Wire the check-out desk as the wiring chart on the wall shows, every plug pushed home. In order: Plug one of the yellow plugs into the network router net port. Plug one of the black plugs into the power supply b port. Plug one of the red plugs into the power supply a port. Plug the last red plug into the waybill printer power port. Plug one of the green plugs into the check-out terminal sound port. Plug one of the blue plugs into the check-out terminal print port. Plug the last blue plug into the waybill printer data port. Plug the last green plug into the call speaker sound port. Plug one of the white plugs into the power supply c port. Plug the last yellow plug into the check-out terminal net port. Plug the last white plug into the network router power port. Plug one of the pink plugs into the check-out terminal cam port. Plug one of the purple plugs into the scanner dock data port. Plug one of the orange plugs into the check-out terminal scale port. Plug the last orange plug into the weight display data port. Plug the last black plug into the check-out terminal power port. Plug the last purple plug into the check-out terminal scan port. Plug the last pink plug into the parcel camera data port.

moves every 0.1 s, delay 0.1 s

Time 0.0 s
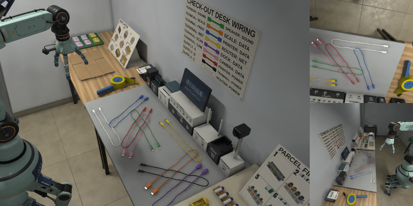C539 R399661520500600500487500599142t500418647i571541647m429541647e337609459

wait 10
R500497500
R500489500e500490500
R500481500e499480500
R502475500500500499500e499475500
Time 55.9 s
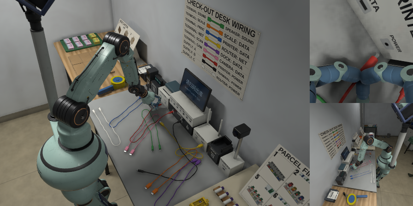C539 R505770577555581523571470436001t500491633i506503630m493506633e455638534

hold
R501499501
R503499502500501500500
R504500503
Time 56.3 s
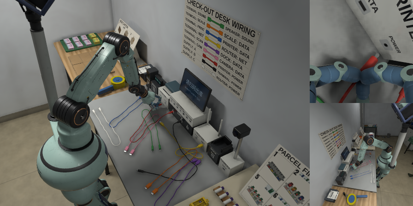C539 R505770578555581523570470436001t500491633i506503630m493506633e455638534

R504500503500501500500
R504500503
R504500503500501501500
R505500503
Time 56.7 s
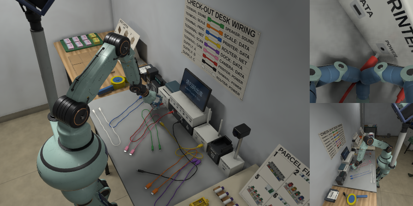C539 R507770579555581522570470435001t500491633i506503630m493506633e455639534

R505499503
R504499502
R504500503
R505500503
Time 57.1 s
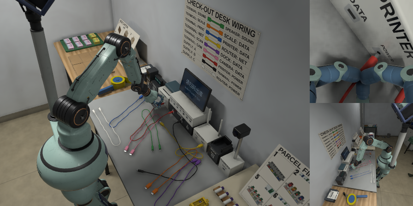C539 R509769580555581521569471434001t500491633i506503630m493506633e456640534

R505500502
R505500502
R506500503t500506496i496498498m509493493
R506500504t500507495i495498497
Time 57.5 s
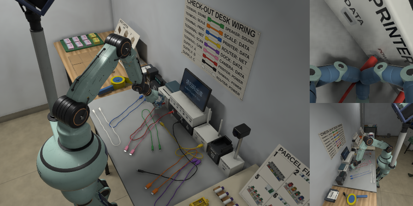C539 R510770581554581521569471434001t500491633i506503630m493506633e456640534

R507500504i495497497m510492492
R509500504
R510501504
R508501503
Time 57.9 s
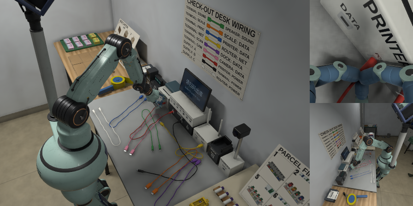C539 R512769582554581521570471434001t500490633i505502629m492505633e457641534

hold
R507500503
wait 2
R503500501t500508496i497499498m510495493
R500500499t500503498i502502501m504498496
R498501498t500497499i506504502m498501498
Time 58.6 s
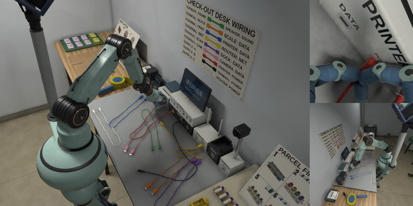C539 R512769582554581521570471434001t500490633i505502630m491505634e457641534

R496501497t500495500i508505503m495502499
R494500497t500495500i508505503m495502500
R494496496i504503502
R491487494500502500500t500499500i501501501
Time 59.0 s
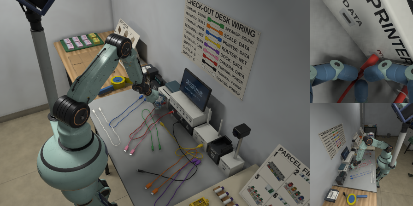C539 R510769581555581521569471434012t500485633i512507632m488507632e456640534

R489478491500505500500
R490473484500510500500
R493471478500515501500t500496500i504502500m496502500
R496474476499518502500
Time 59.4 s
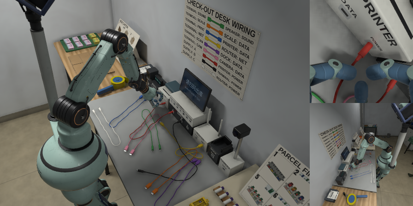C539 R506761576556581517564471429015t500484633i513508633m487508633e452632531

R498477476499519501500m497502500
R499482476499519501500
R500486476499518501500t500499500
R500489475500519501500
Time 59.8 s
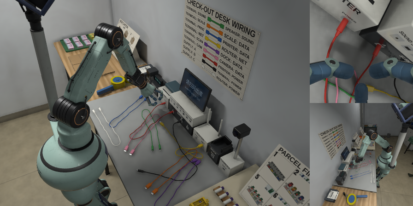C539 R505751566557582502543472414023t500481633i517510633m483510633e448624526

R500492475500519501500
R500494476500519501500
R500496475500519501500
R501497476500518501500
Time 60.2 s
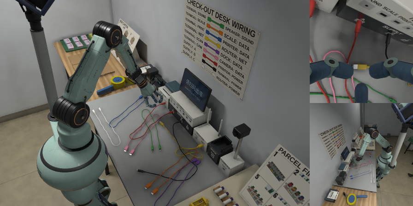C539 R504747554554583487518473405024t500480633i517510633m483510633e448621523

R501498476500518501500
R500499476500519502500
R500501476500519501500
R500502476500518501500
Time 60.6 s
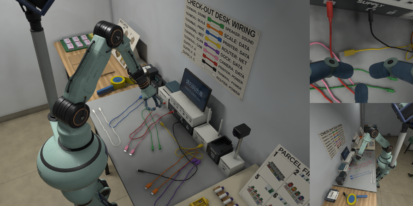C539 R504746543547584473491474404024t500480633i517510633m483510633e450620520

R501502475500518501500
R501503476500518501500
R500504475500518501500
R500506474501519501500
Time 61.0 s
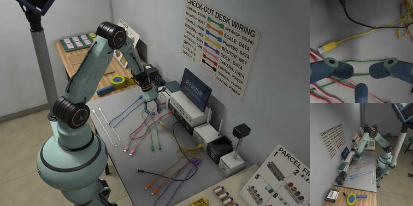C539 R504747532536585462466474410024t500480633i517510633m483510633e453620518

R501508474501519501500
R501512474501518501500
R501515474501518500500
R501517475500516500500
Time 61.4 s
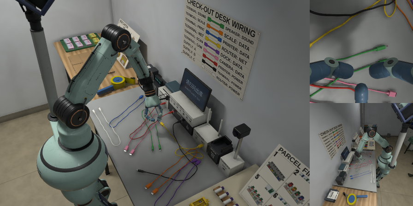C539 R504751520523586455442475423024t500480633i517510633m483510633e459622515

R501519477500515500500
R501521481501513500500
R502521485501510500500
R502519489500506500500
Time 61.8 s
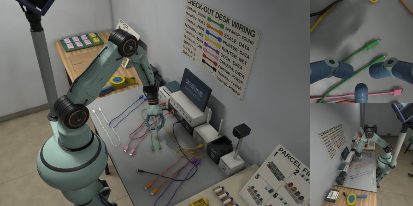C539 R504759510512587451425476438024t500480633i517510633m483510633e466627513

R501515493
R500508497
hold
hold
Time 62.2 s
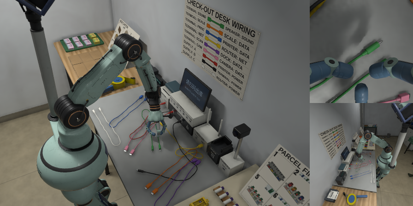C539 R504766506510587451422476442024t500480633i517510633m483510633e471632514

hold
R504506490500503501500
R508512480500506501500
R509516478501505501500
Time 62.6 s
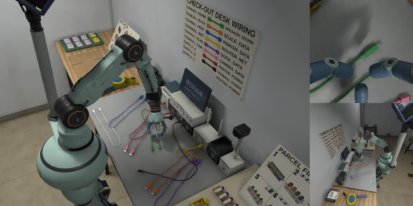C539 R505768503507587451421475444024t500480633i517510633m483510633e472633513

R507517483501503500500
R504515491
R501512496
R500506499
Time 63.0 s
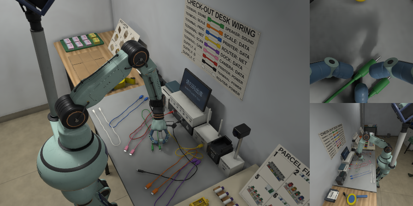C539 R508775497505587451419475448024t500480633i517510633m483510633e478638510

R500502500500500500500
hold
hold
hold
R500501500
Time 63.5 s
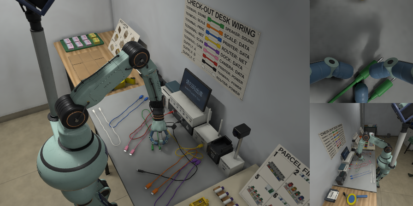C539 R508776497505587451419475448024t500480633i517510633m483510633e478640510

R500502500
R500503500
R500500500m499500500
hold
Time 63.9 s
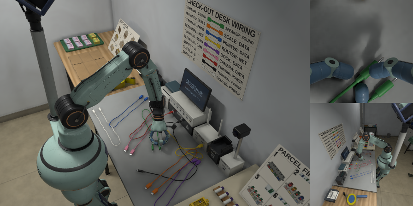C539 R508776497505587451418475448023t500480632i517510633m484510632e479640510

hold
hold
hold
hold
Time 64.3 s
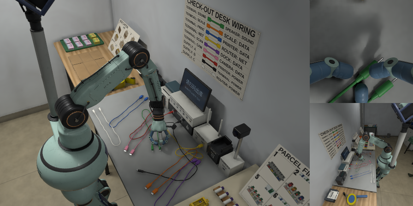C539 R508776497505587451419475448024t500480632i517510633m483510632e478640510

R499501500t500505500i495497499m504497500
R499502499
R499503499m504497500
R499503500t500504500i496498500m504498500
Rm504498500
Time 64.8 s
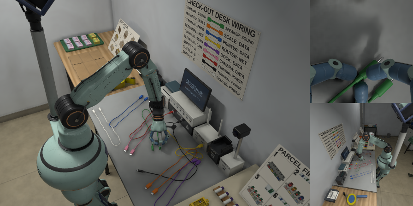C539 R508776497505587451419475447015t500485632i514508632m487508632e479640510

Rt500504500m504498500
Rt500504500m504498500
R500503500t500504500i495498500m500499500
Rt500504500m499500499
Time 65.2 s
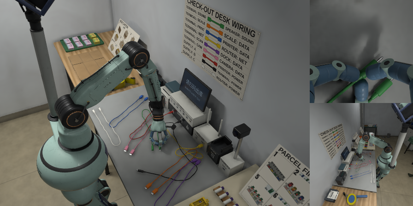C539 R507776497505587451419475448009t500489632i514507632m490506633e478640511

Rt500500499i498500500m502499499
Rt500503497i495498497m506496496
Rt500505496i491496495m509494494
Rt500506496i490495494m510494493
Ri492496496
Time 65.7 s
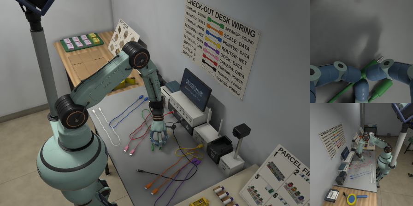C539 R507776497505587451419475448007t500490632i512507631m491506632e479640511

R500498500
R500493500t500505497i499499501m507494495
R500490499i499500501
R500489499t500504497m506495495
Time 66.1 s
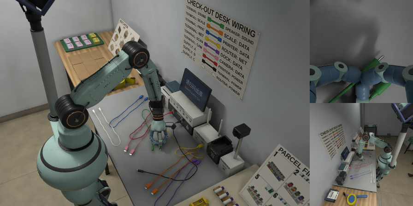C539 R507775497505587451419475448002t500491632i507504628m492506632e478639510

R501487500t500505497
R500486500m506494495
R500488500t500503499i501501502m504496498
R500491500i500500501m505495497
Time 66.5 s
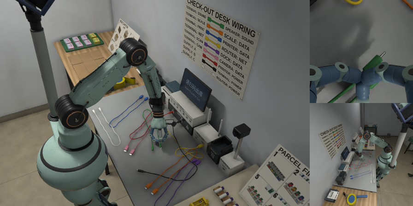C539 R507769497505587451418475448001t500492632i507504629m493506632e476634509

Rt500504498i499499500m506495496
R500498500t500505497i497498499m506494495
Rt500504498i499500500m504496497
Ri499500500m505495496
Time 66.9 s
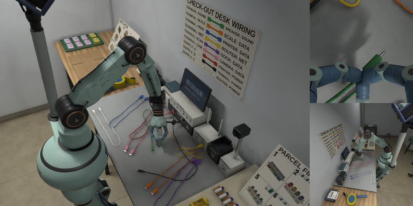C539 R507767497505587451419475447001t500492633i507504630m493506633e475632508

R500501500t500505497i498499499m506494495
R500504500t500506496i497498498m507494494
R500507500
R500511500
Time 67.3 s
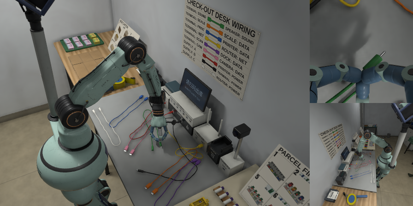C539 R507768497505587451419475448001t500492633i507504630m493506633e475633508

R500514500
R500514500
R500511500
R500508500t500501497i500500499m503496496
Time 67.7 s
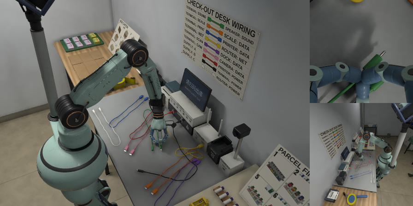C539 R507773497505587451419475448000t500492633i507504630m493506633e477637510

R500505500t500493499i506503501m495501498
Rt500488501i510506502m490504499
Rt500489502i509506503m489505501
R500498500t500494500
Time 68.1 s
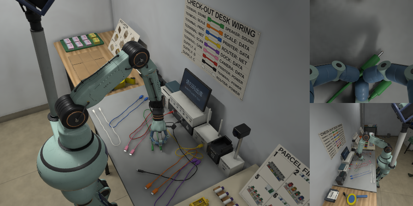C539 R507775497505587451419475448010t500486632i512506631m490506631e478639510

R500497500m497502501
R500497500
R500499500
hold
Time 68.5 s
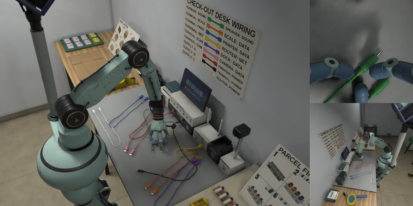C539 R507775497505587451419475448024t500480632i517510633m483510633e478638510

hold
R499493508
R498486516499500500500
R497483519
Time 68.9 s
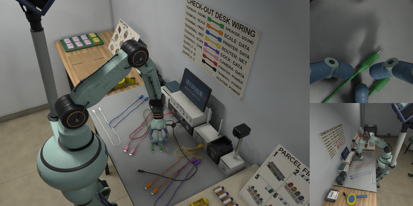C539 R507772499505587451419475448024t500480632i517510633m483510633e477638510

R497485516499501500500
R499488513
R499491510
hold
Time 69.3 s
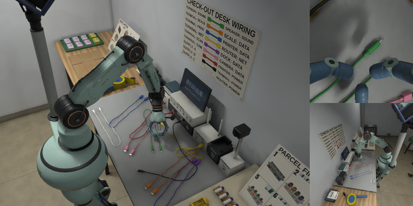C539 R506766506505586450418475448024t500480632i517510633m483510633e473634513

R500499501
hold
R500500500
R500501499
R501504491500498500500
